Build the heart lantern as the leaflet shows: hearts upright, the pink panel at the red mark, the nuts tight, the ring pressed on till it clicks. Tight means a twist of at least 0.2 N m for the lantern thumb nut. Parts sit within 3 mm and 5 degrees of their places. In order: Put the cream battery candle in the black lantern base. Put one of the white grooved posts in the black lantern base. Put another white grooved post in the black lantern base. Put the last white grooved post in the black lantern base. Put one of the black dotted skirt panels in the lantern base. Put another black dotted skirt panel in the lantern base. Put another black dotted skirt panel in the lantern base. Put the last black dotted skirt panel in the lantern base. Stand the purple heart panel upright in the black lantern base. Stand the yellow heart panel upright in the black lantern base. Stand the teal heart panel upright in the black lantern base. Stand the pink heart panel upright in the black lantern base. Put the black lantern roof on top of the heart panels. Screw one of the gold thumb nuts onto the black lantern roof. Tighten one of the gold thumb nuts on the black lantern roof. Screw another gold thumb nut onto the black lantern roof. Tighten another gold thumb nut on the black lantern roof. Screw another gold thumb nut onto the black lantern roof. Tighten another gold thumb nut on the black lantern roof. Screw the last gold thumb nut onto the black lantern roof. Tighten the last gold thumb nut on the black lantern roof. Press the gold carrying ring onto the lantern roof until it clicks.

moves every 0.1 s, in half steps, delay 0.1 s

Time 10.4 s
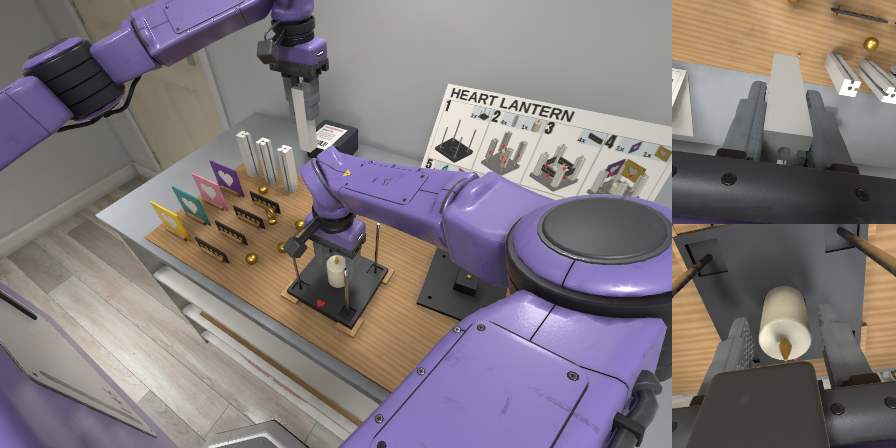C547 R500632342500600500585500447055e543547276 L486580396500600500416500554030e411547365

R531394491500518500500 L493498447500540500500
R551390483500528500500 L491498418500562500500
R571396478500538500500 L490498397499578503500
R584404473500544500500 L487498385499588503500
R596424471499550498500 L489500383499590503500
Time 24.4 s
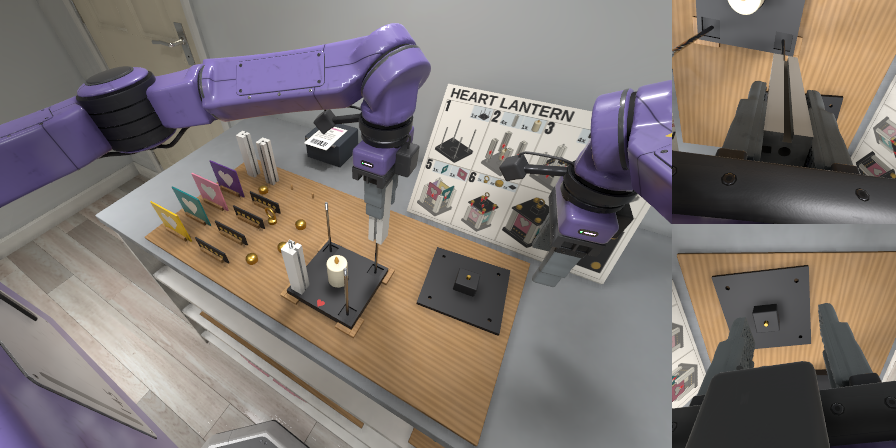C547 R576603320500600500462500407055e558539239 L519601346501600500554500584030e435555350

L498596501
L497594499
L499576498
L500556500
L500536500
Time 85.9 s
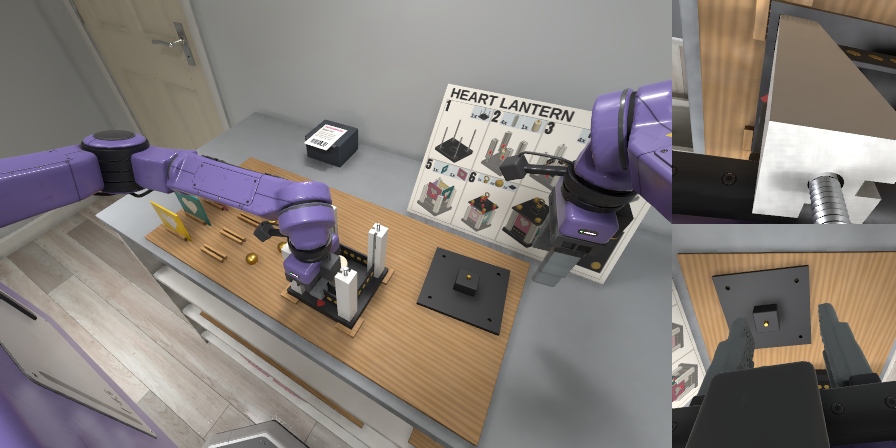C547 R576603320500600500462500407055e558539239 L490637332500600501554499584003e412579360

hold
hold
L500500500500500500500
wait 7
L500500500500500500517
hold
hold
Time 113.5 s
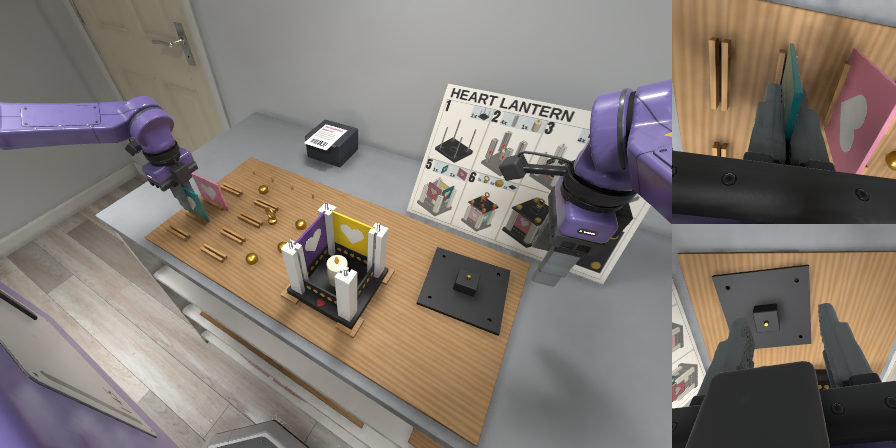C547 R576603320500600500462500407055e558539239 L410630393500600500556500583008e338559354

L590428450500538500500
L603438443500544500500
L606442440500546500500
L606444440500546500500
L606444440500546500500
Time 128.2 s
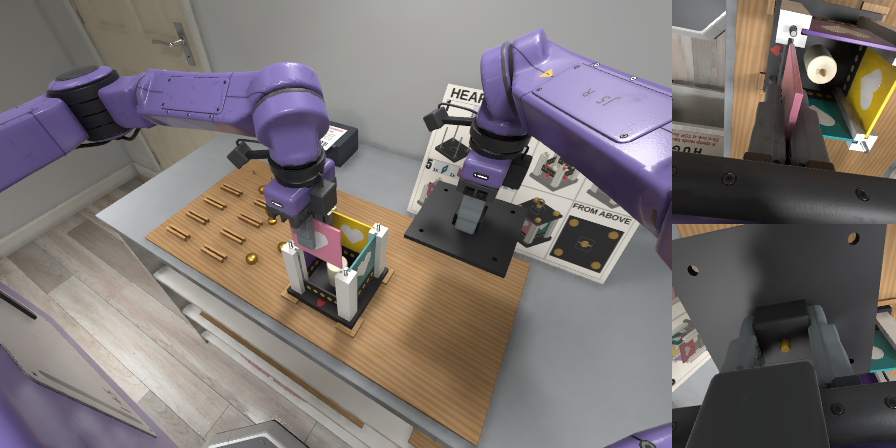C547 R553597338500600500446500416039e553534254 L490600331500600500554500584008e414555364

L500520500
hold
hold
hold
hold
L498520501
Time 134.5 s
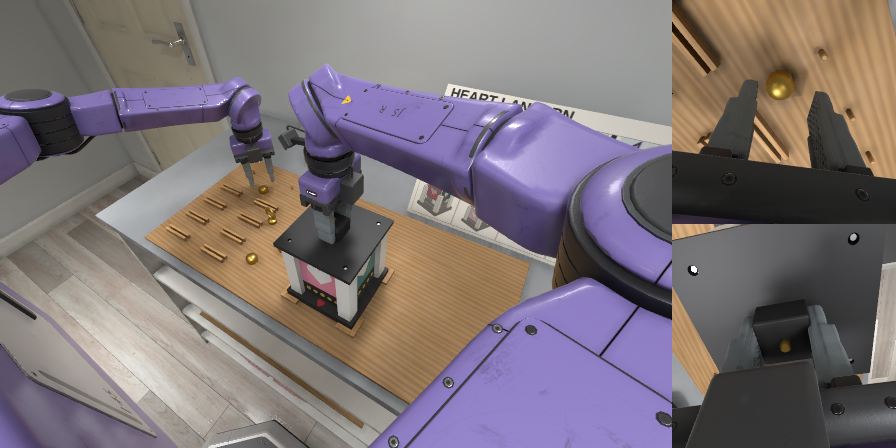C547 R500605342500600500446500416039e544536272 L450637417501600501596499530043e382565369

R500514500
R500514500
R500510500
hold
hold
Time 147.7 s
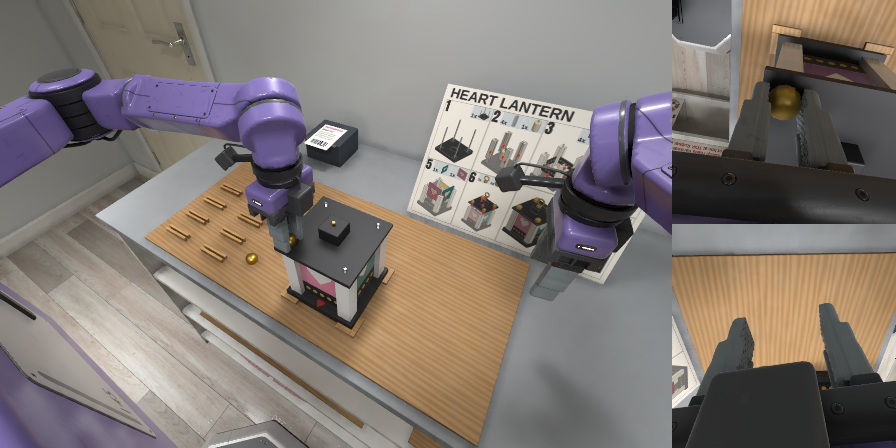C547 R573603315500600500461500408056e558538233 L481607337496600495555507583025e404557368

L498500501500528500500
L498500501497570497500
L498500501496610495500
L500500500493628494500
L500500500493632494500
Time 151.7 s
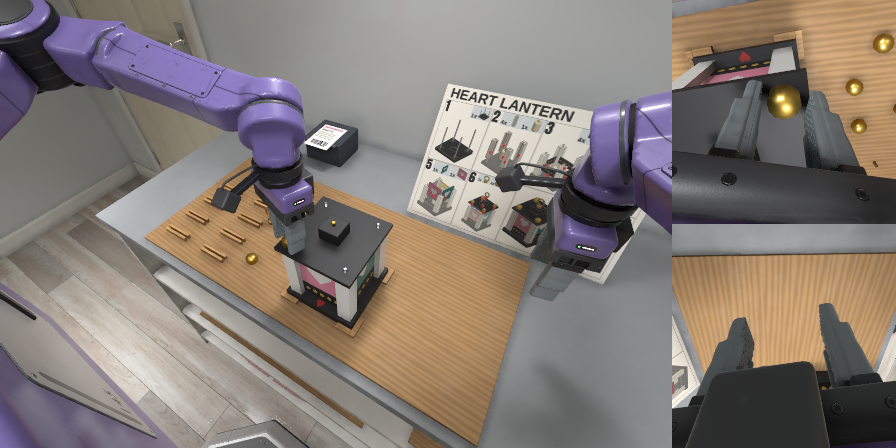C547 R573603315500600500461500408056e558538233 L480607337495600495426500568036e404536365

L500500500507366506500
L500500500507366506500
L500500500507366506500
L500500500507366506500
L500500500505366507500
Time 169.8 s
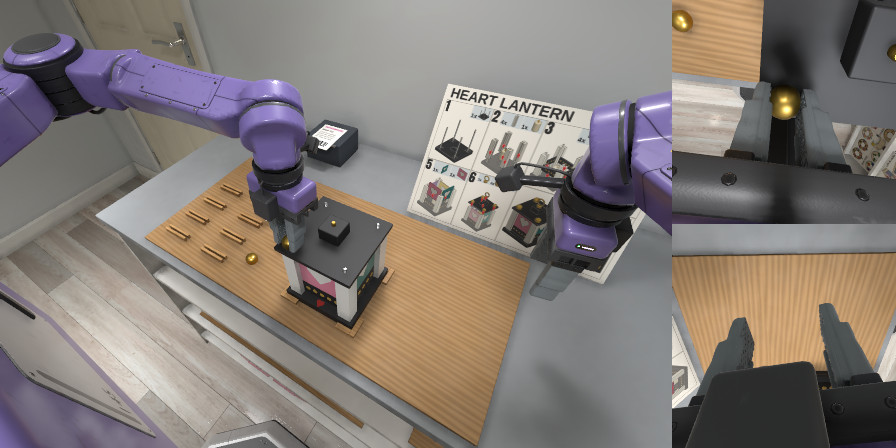C547 R573603315500600500461500408056e558538233 L480607337495600495568500426024e404544367

L500500500493634492500
L498500501493634492500
L498500501491634493500
L498500501491634493500
L498500501492634495500
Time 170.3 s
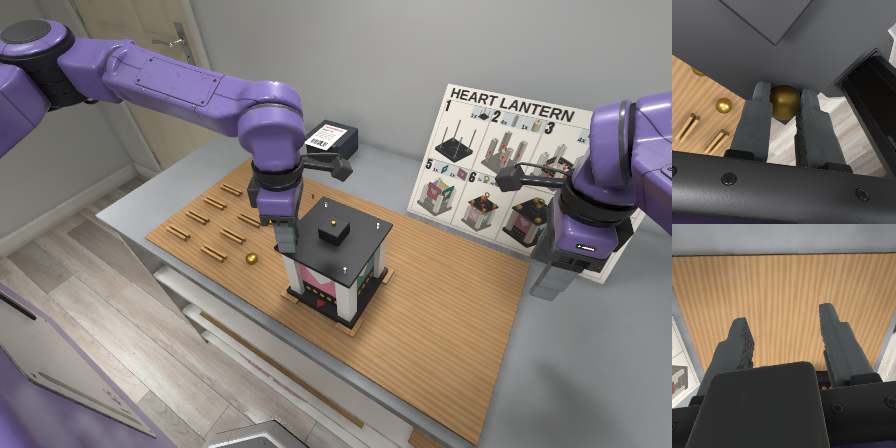C547 R573603315500600500461500408056e558538233 L481607337496600496485495401024e404541366

L498500501492634495500
L498500501492634495500
L498500501492634495500
L498500501494606496500
L498500501495564498500
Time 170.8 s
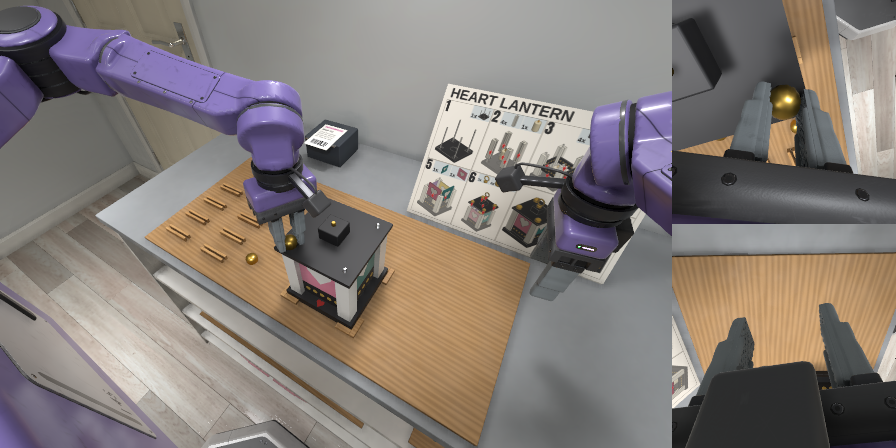C547 R573603315500600500461500408056e558538233 L480607337496600495409494459024e404538366

hold
L499500498498510501500
hold
L499500498501504502517
hold
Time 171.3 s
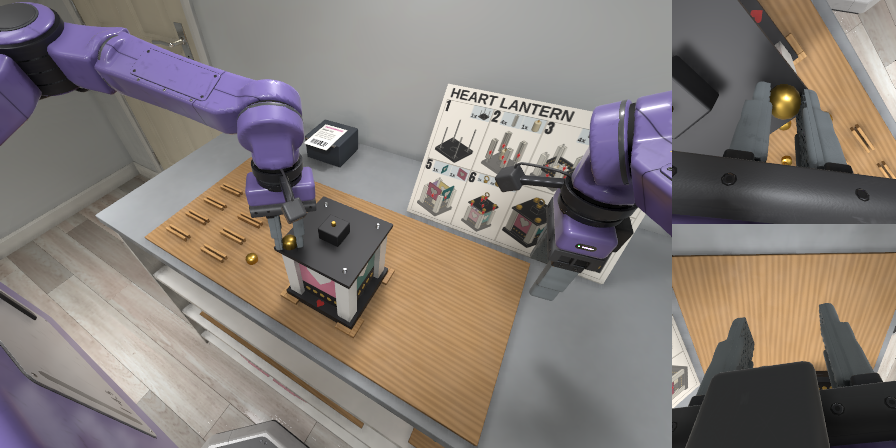C547 R573603315500600500461500408056e558538233 L480607338496600495401495485024e404537365

hold
hold
hold
L498486501
L499464503500498500500
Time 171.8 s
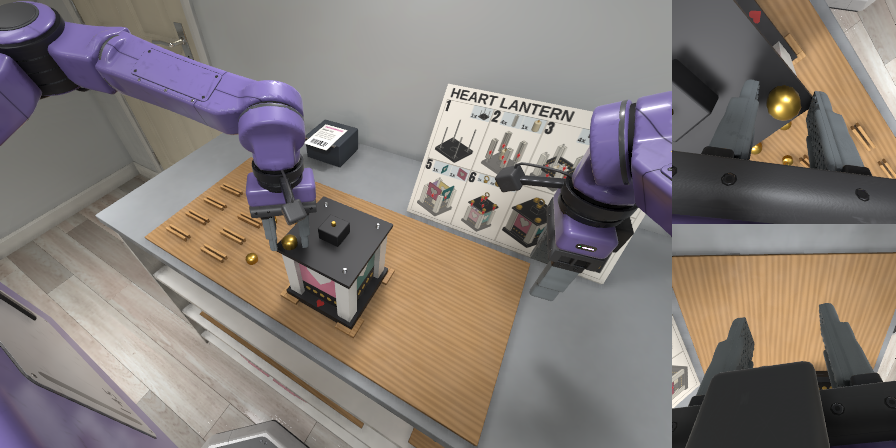C547 R573603315500600500461500408056e558538233 L480607337495600495401495486041e404537365

L495452510502470499504
L490456525505428502500e476492505
L484472538506390504497
L481486547508368504500
L480498550508360504500
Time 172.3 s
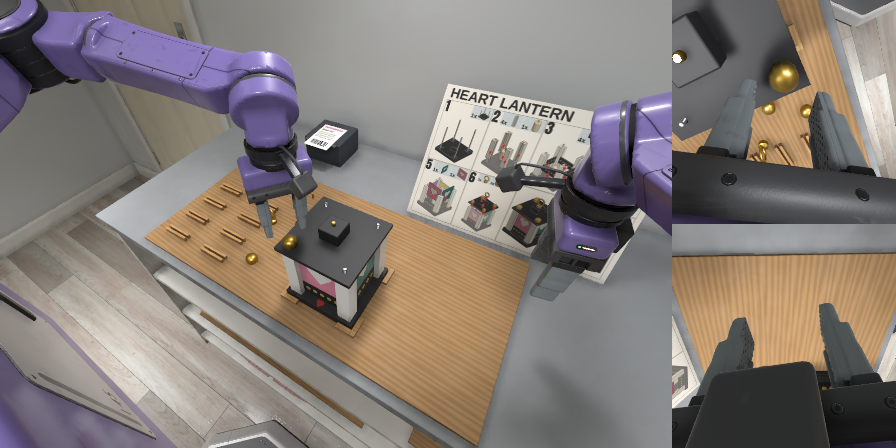C547 R573603315500600500461500408056e558538233 L479600340496600495411494454042e401535366

L480502550508358504500
L479508548507358502500
L479514548507358502500
L479530548505356502500
L479550548505356502500
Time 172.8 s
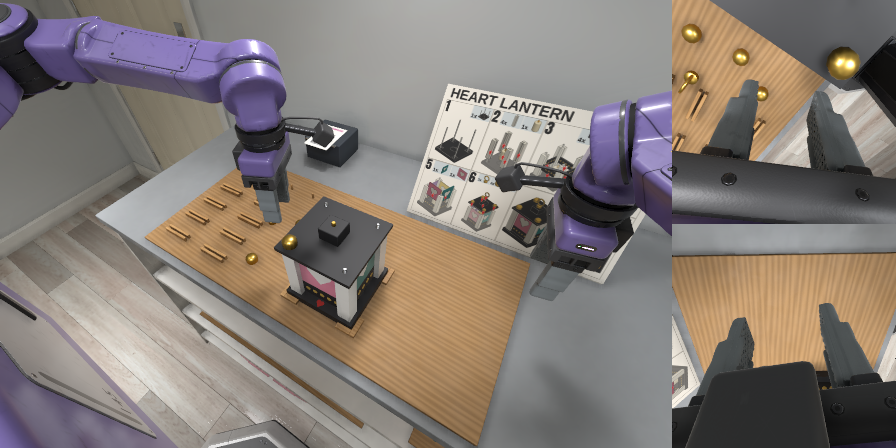C547 R573603315500600500461500408056e558538233 L475600351498600497495497400042e394538368

L481580547504362500500e479562512
L484606542504374500500
L484626538504384500500
L483634536504392500500
L486622531504408499500
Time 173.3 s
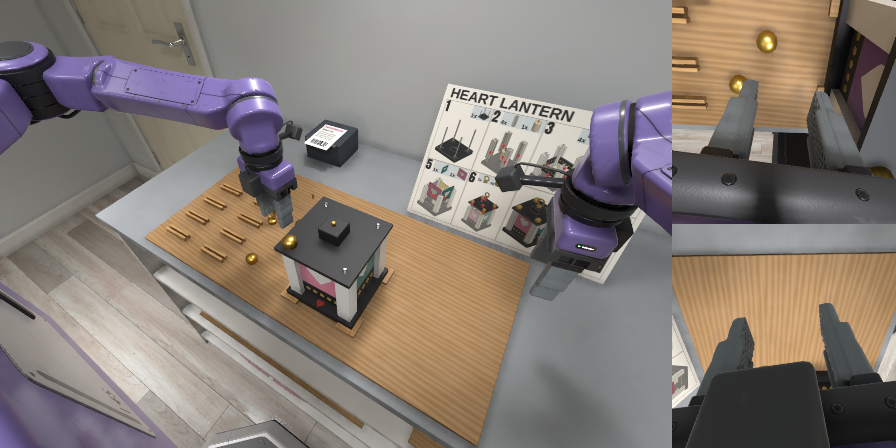C547 R573603315500600500461500408056e558538233 L471618361499600498581500441042e389550370

L488598526504428499500
L494562517501454497500
L496532508502476499500
hold
hold
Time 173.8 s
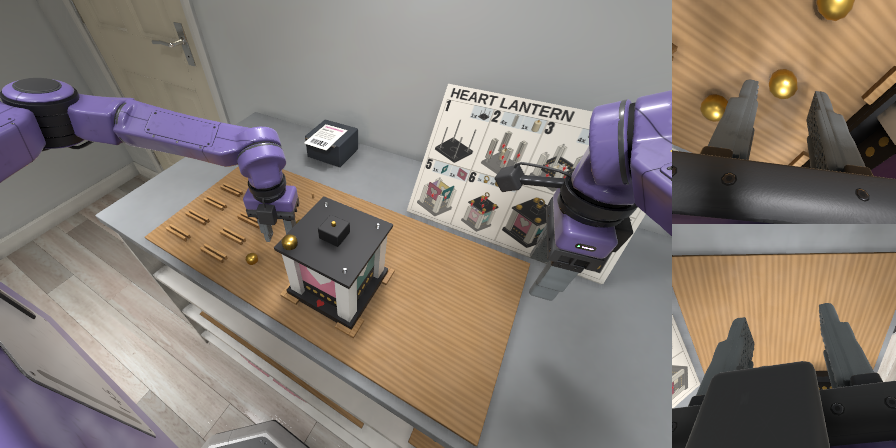C547 R573603315500600500461500408056e558538233 L468637366500600499599500488042e387561370

L501498497500500500500
L500498500
L500510500
L500530500
L501544497499500498500
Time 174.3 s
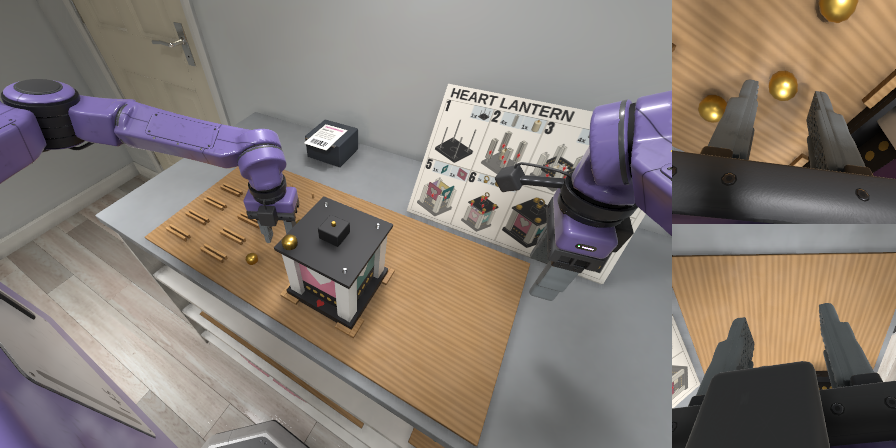C547 R573603315500600500461500408056e558538233 L468639366500600500599500489042e388562370

L501544497
L500532500
L500518500502500499500
hold
L500500500502500499460
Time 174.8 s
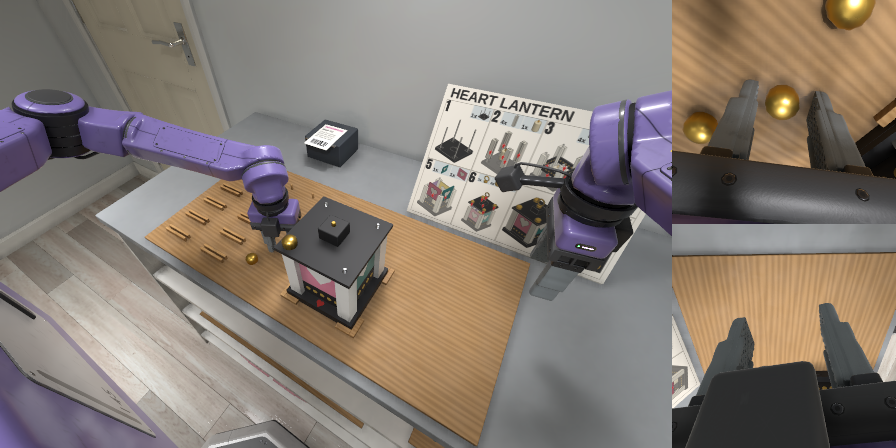C547 R573603315500600500461500408056e558538233 L469645366500600500599500489042e388565369

L500500500500500500460
L500500500500500500475
hold
L500500500
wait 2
L500482500500498500500
L502460499500494500500
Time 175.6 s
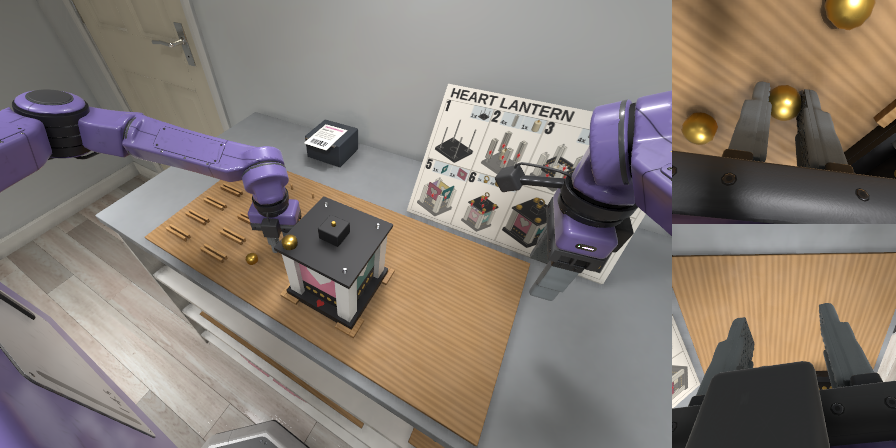C547 R573603315500600500461500408056e558538233 L469645366500600500599500489025e388565369

L510426498500480500500
L518400496500462500500
L528382494500442500500
L533378492498426501500
L541382491498412501500
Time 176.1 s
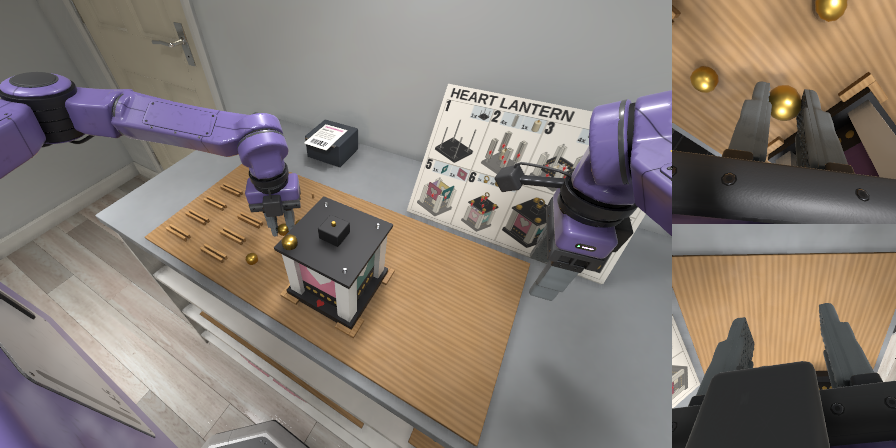C547 R573603315500600500461500408056e558538233 L472627365501600501599499513025e389559370

L546386492498404501500e539470496
L547396489500400500500
L548410491500398500500
L547436489500398500500
L548462491500398500500
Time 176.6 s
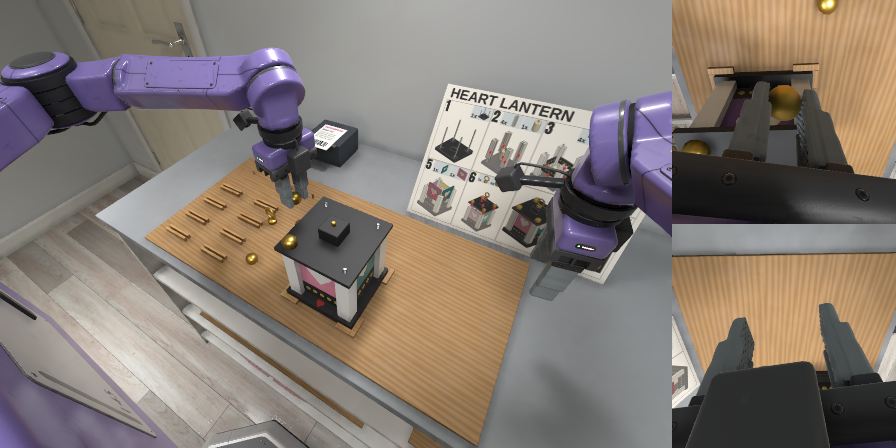C547 R573603315500600500461500408056e558538233 L482605363500600500566500575025e397552369

L547482489500398500500
L548490491500396500500
L548494491499398498500
L543498490499404498500
L533510492499428498500
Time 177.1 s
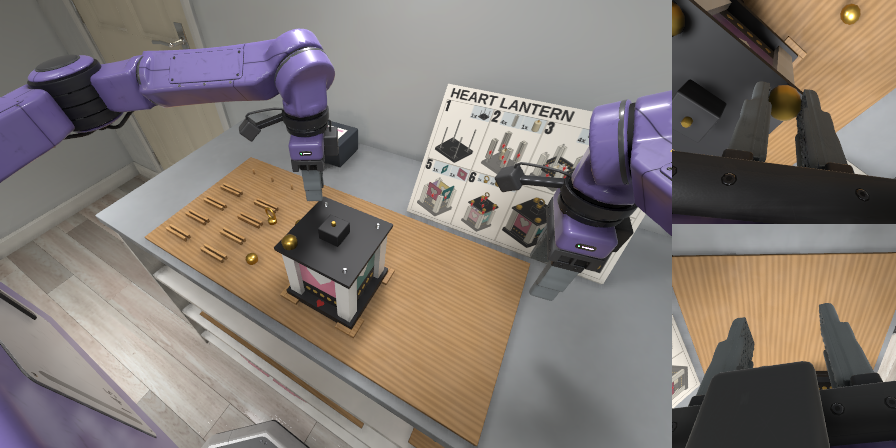C547 R573603315500600500461500408056e558538233 L492601361500600500495500600025e407553366

L519520495500456500500
L508518499500480500500
hold
L500502500
hold
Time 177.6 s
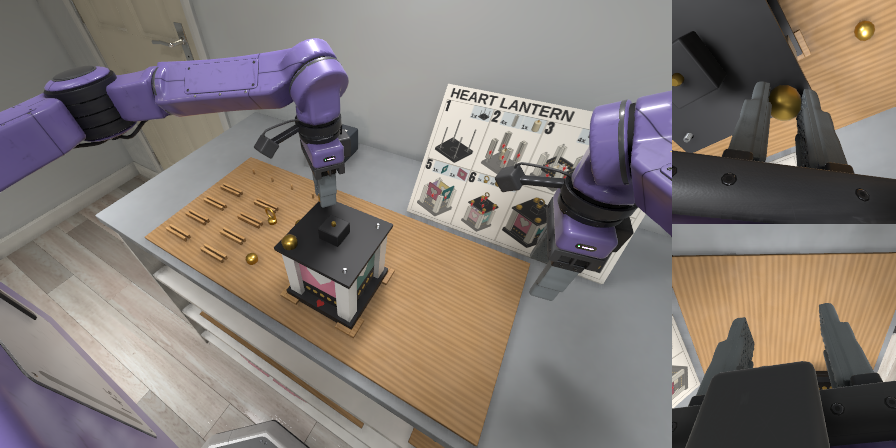C547 R573603315500600500461500408056e558538233 L495604361500600500468500595025e412556365

hold
L500504500
L500508500
L500514500
L500514500
L500514500
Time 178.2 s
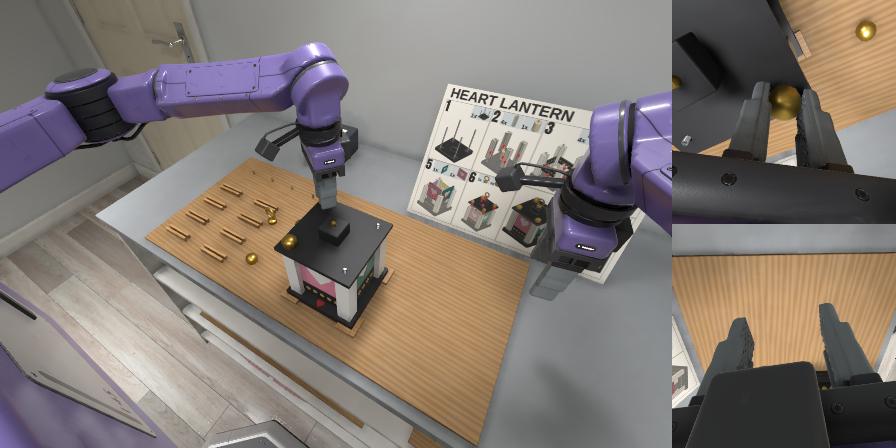C547 R573603315500600500461500408056e558538233 L496605361500600500469500595025e412557365

L500510500500508500500
L500506500500546500500
L500502500500588500500
L500500500500620500500
L500500500500632500500
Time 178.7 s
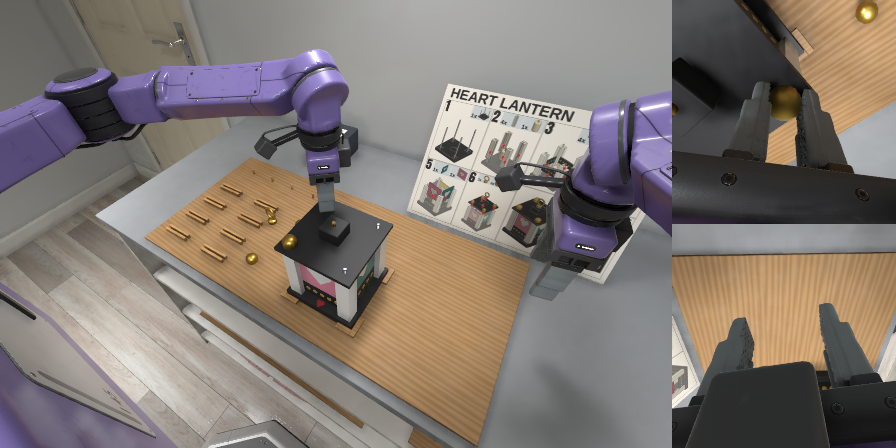C547 R573603315500600500461500408056e558538233 L496607361500600500499500600025e412556365

L500500500500634500500
L500500500500636500500
L500500500500636500500
L500500500500636500500
L500500500502636499500
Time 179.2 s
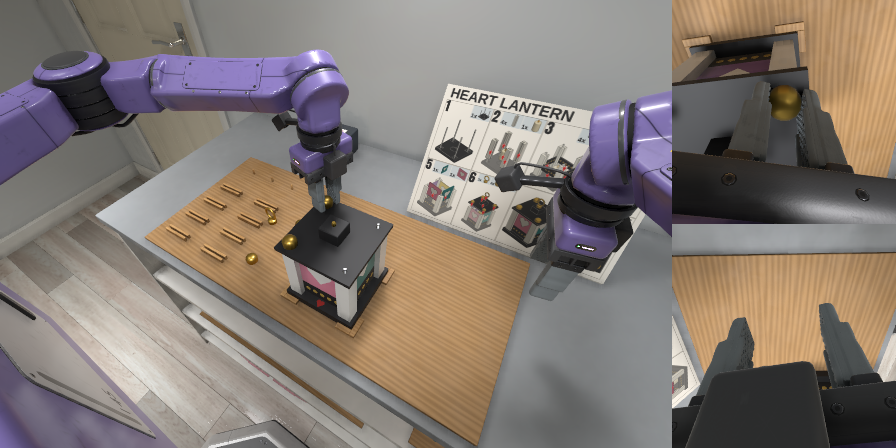C547 R573603315500600500461500408056e558538233 L496607360500600500589500546025e412550365

L501500502502636499500
L501500502500636500500
L501500502500634500500
L503500501500634500500
L503500501500636500500
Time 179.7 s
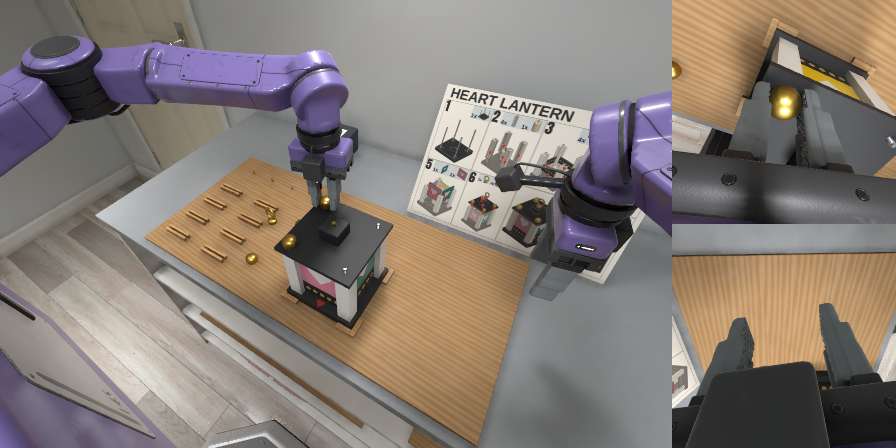C547 R573603315500600500461500408056e558538233 L495607360500600500591500459025e412546364

L503500501500636500500
L502500499500636500500
L502500499500636500500
L502500499500636500500e499492498
L502500499499636498500
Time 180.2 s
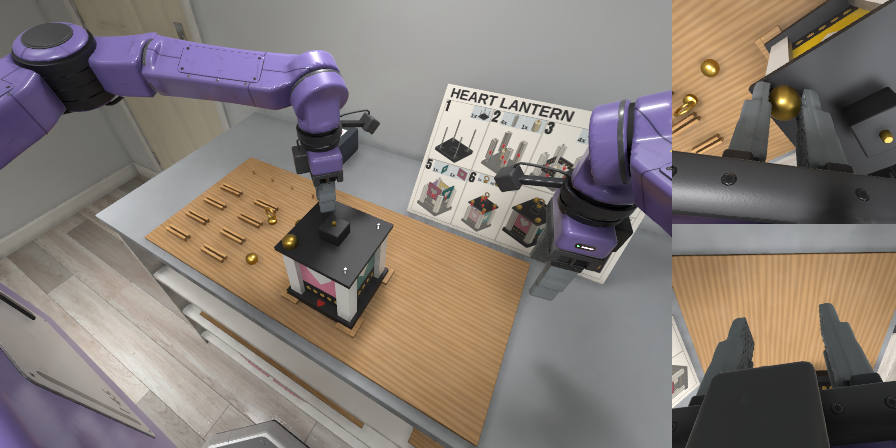C547 R573603315500600500461500408056e558538233 L495607361500600500504500400025e413542363

L502500499500636500500
L502500499500636500500
L502500499500636500500
L502500499500636500500
L502500499500636500500
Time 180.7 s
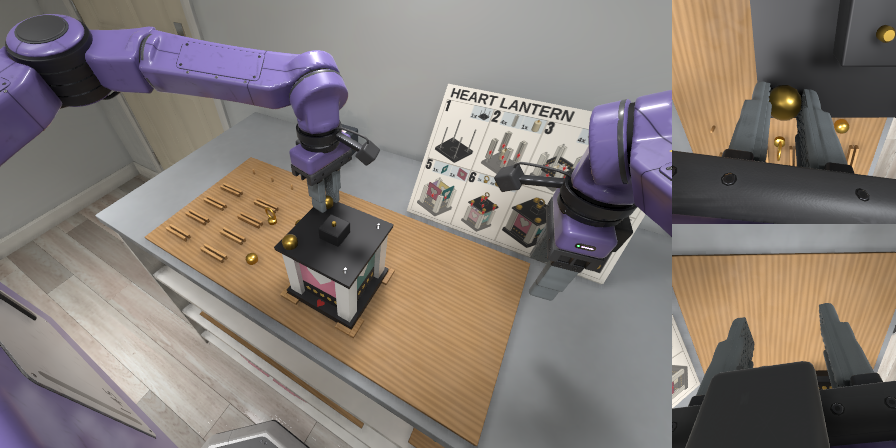C547 R573603315500600500461500408056e558538233 L495607361500600500424500436025e413540363

L501500497500636500500
L501500497500636500500
L501500497500636500500
L501500497500628500500
L499500498500590500500
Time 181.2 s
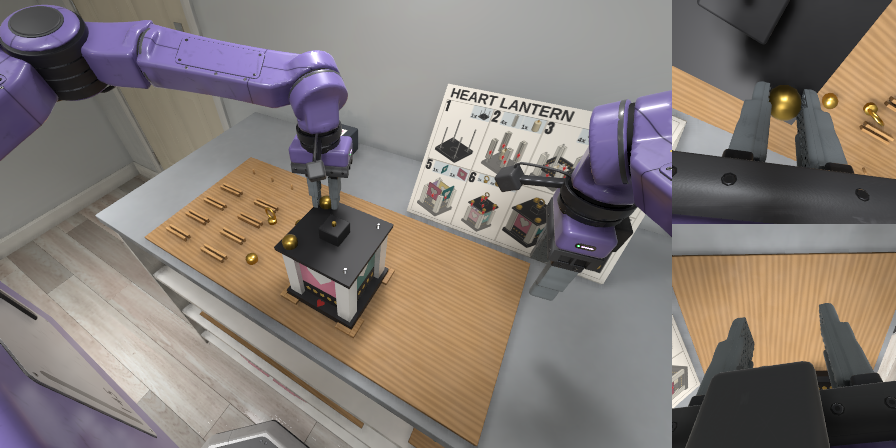C547 R573603315500600500461500408056e558538233 L496607361500600500408500539025e413537362

hold
L499500498501514502500
hold
hold
L499500498498500501515
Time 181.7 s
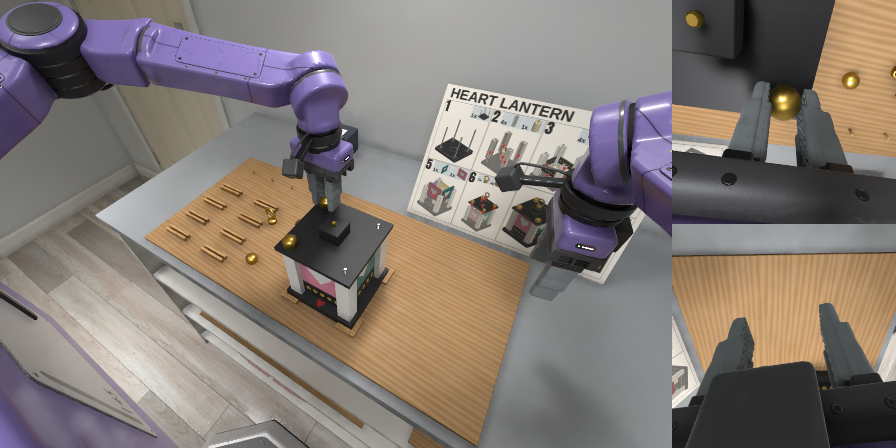C547 R573603315500600500461500408056e558538233 L496607361500600500418500557025e413537362

L499500498498500501512
hold
hold
L500500500502494499500
L500500500502456499500
L500500500500414500500
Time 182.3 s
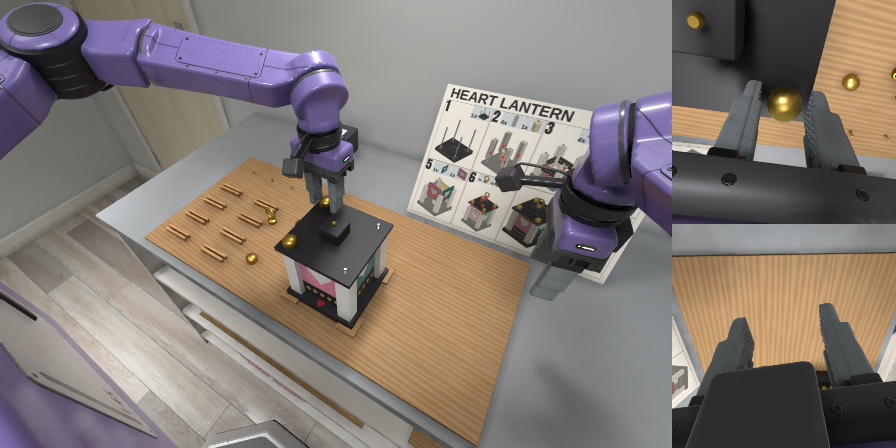C547 R573603315500600500461500408056e558538233 L496607361500600500418500557037e413537362

L500500500500380500500
L500500500500368500500
L500500500500366500500e498516505
L500500500500366500500
L498500501500366500500
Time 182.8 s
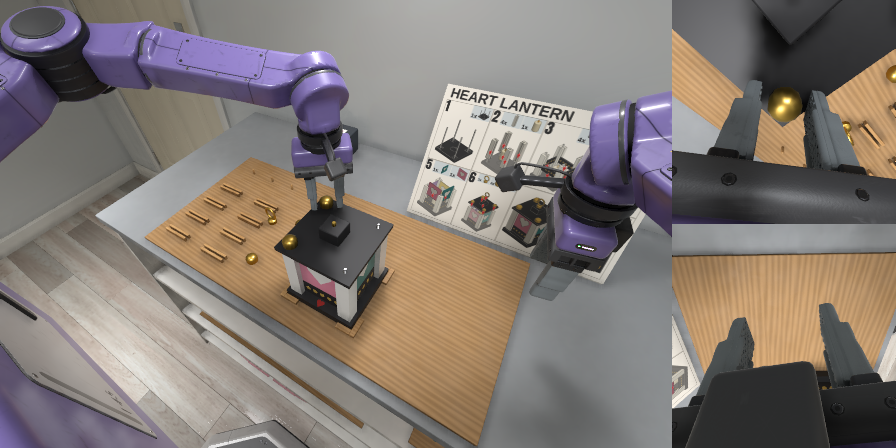C547 R573603315500600500461500408056e558538233 L496607360500600500404500472037e413539363

L498500501500364500500
L500500500500364500500
L500500500500366500500
L500500500500366500500
L500500500502366499500
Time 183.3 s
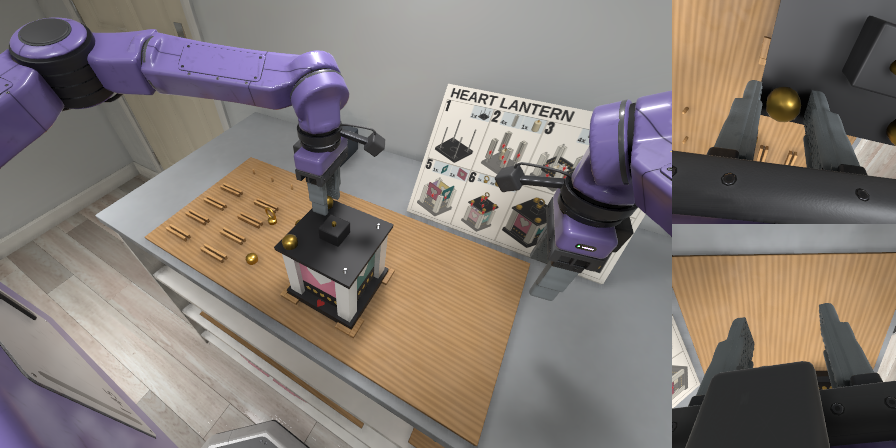C547 R573603315500600500461500408056e558538233 L496607360500600500463500407037e413541363

L500500500500366500500
L498500501500366500500
L500498500500366500500
L500500500500366500500
L499500498500366500500e501522504
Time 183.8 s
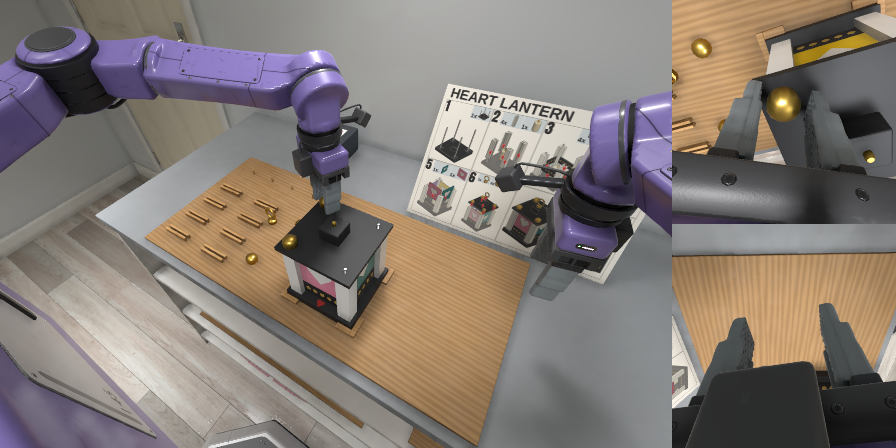C547 R573603315500600500461500408056e558538233 L496607361500600500558500418037e412544364

L500500500500364500500
L499500498500364500500
L500500500500366500500
L500500500500366500500
L500500500501366502500
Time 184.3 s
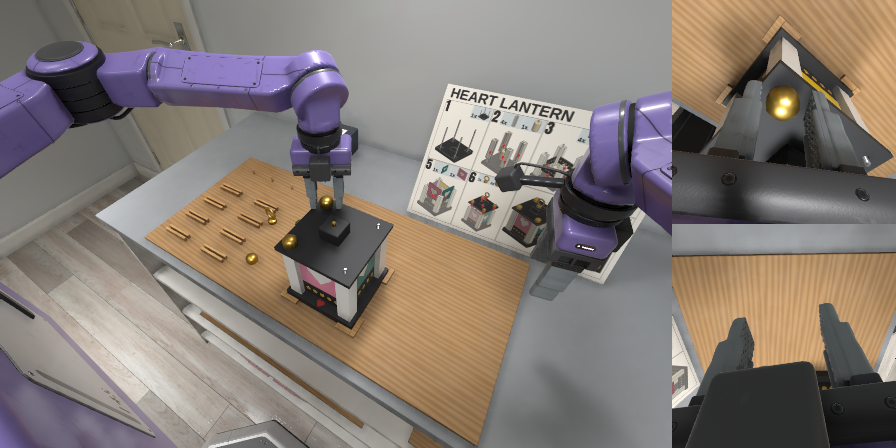C547 R573603315500600500461500408056e558538233 L496607360500600500600500505037e412548365

L498500501501366502500
L500500500500366500500
L500500500500366500500
L500500500500372500500
L498500501500410500500
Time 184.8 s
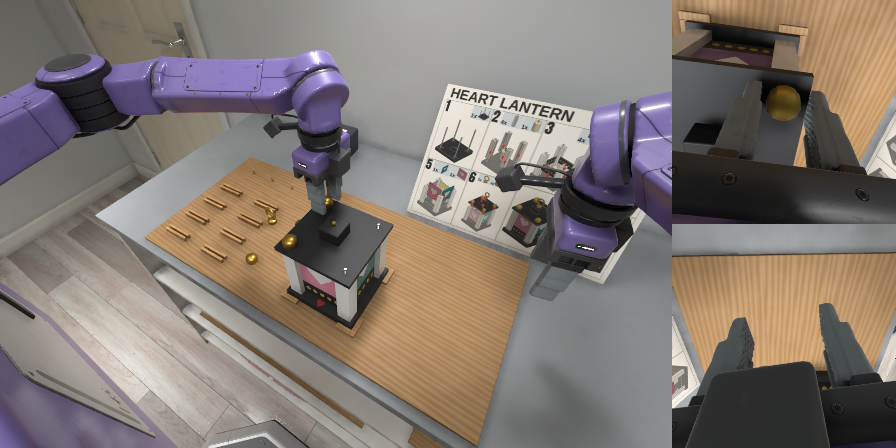C547 R573603315500600500461500408056e558538233 L496607361500600500542500591037e412553365

L499500498500452500500
hold
L499500498500498500464
hold
hold
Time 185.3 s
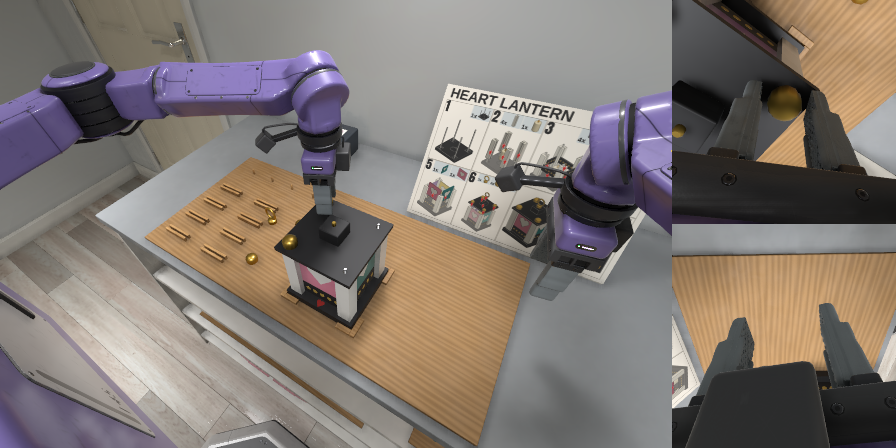C547 R573603315500600500461500408056e558538233 L496607361500600500512500599025e412554365

hold
L500500500500508500500
L500500500500544500500
L500500500500588500500
L500500500500620500500
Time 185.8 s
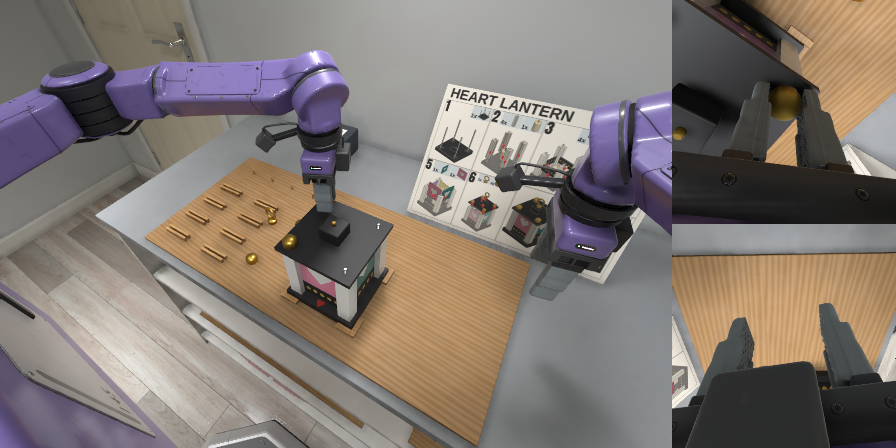C547 R573603315500600500461500408056e558538233 L496607361500600500519500598025e412554365

L500500500500632500500
L500500500500634500500
L500500500500634500500
L500500500500634500500e497484499
L500500500500634500500
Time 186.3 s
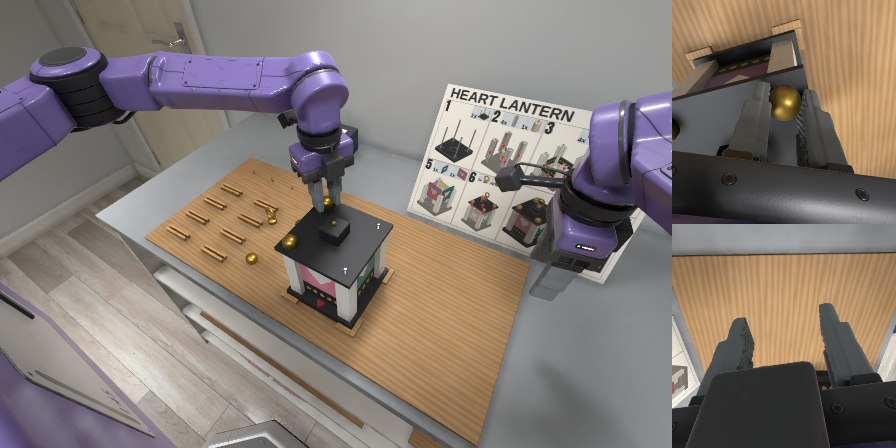C547 R573603315500600500461500408056e558538233 L496607360500600500594500534025e412548365

L500500500500634500500
L501500502500634500500
L501500502500634500500
L501500502500636500500
L501500502500636500500
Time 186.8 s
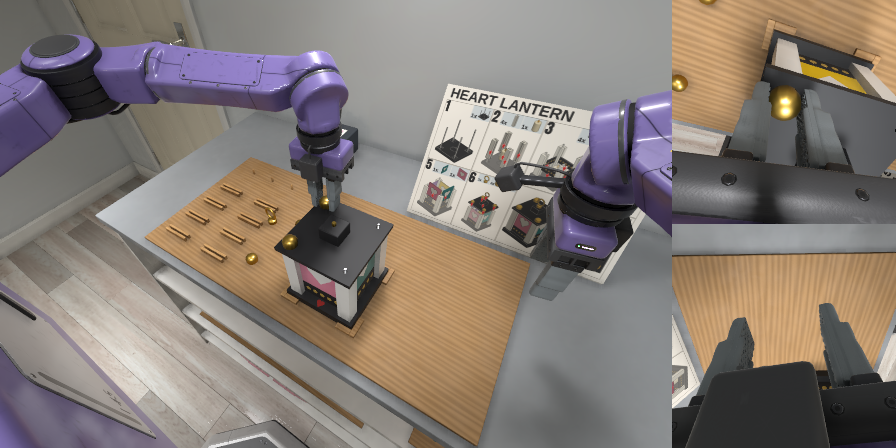C547 R573603315500600500461500408056e558538233 L496607360500600500580500440025e412545364

L503500501500636500500
L502500499500634500500
L502500499500634500500
L502500499500634500500
L502500499500634500500
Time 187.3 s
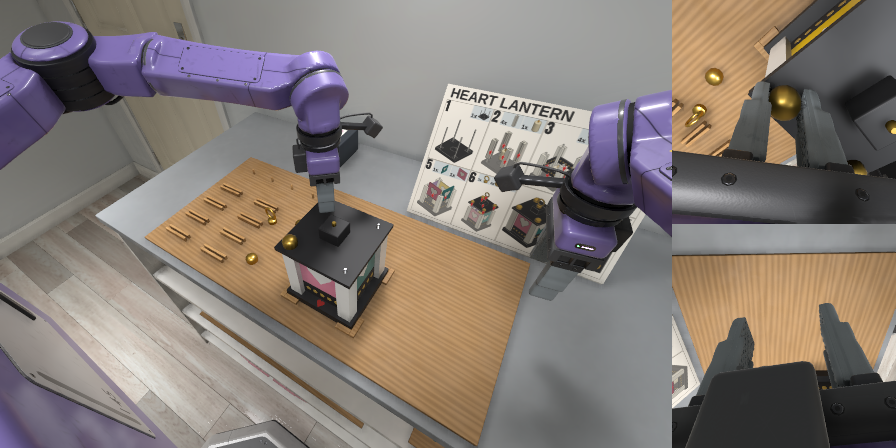C547 R573603315500600500461500408056e558538233 L495607361500600500502500400025e413542363

L502500499499634498500
L502500499499636498500
L502500499500636500500
L502500499500636500500
L502500499500634500500
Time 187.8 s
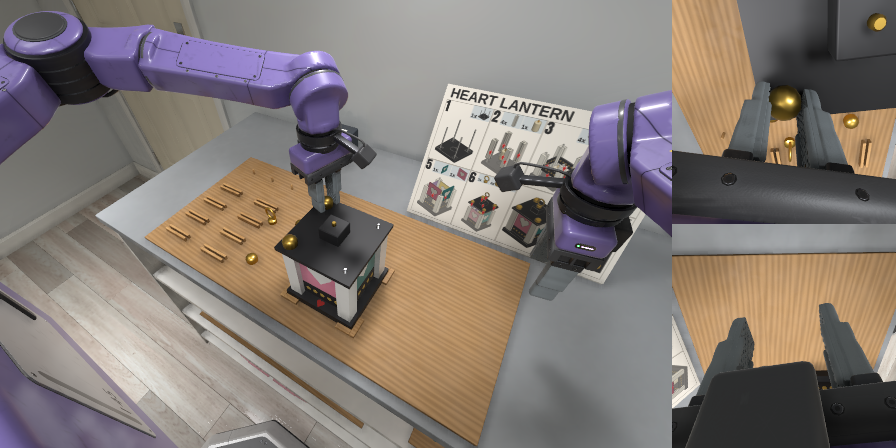C547 R573603315500600500461500408056e558538233 L496607361500600500417500445025e413539363

L502500499500634500500
L501500497500634500500
L499500498500628500500
L499500498500590500500
L499500498500548500500
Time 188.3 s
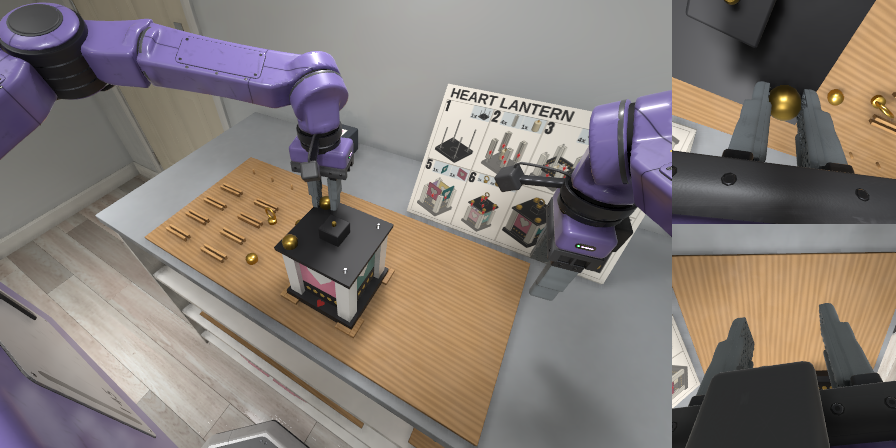C547 R573603315500600500461500408056e558538233 L496607361500600500412500547025e413537362

hold
hold
hold
L499500498500498500514
L499500498500498500511
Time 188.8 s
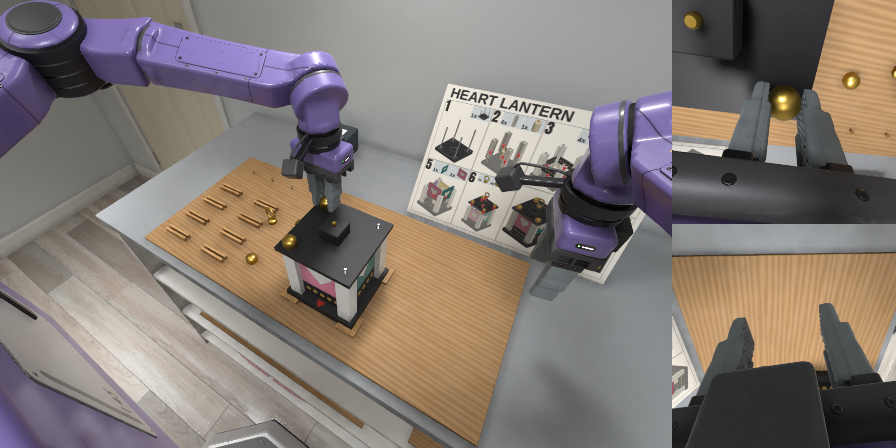C547 R573603315500600500461500408056e558538233 L496607361500600500418500558025e413536362

hold
L501498502500500500500
L501498502500492500500
L501500502500456500500e499508503
L500500500500412500500
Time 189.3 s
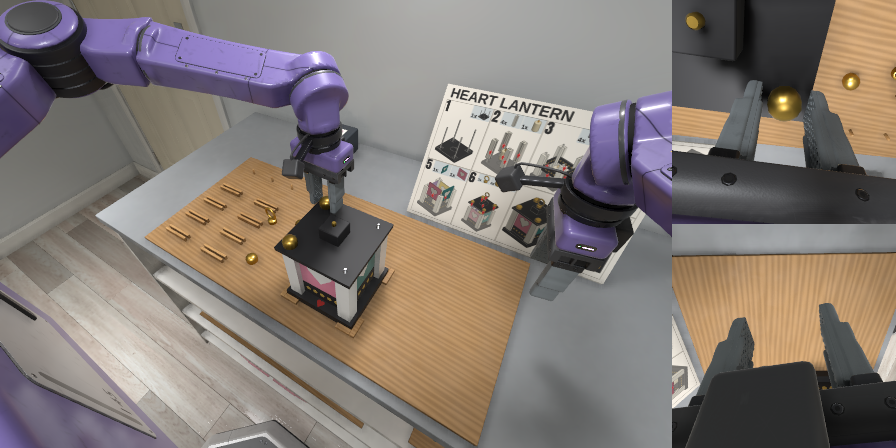C547 R573603315500600500461500408056e558538233 L496607361500600500417500555036e413537362

L500500500500380500500
L500500500500368500500
L500500500500366500500
L499500498500366500500
L497498499500366500500
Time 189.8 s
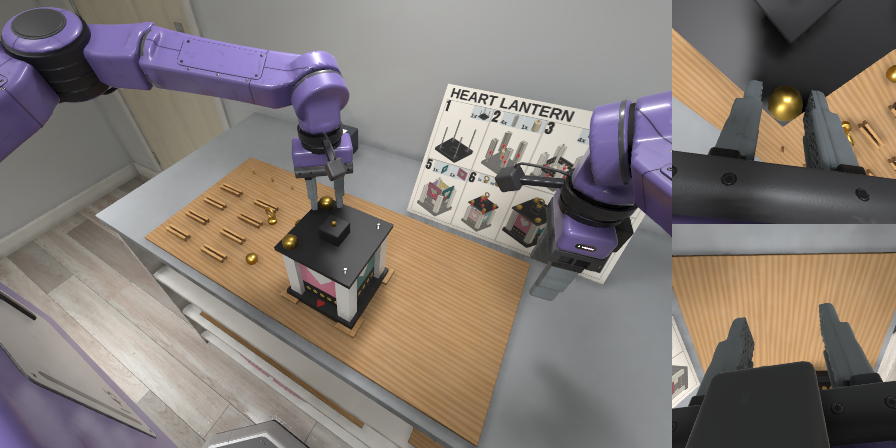C547 R573603315500600500461500408056e558538233 L496607361500600500404500472036e413539363

L498500501500366500500
L498500501500366500500
L500500500500366500500e500518504
L500500500502366499500
L500500500502364499500
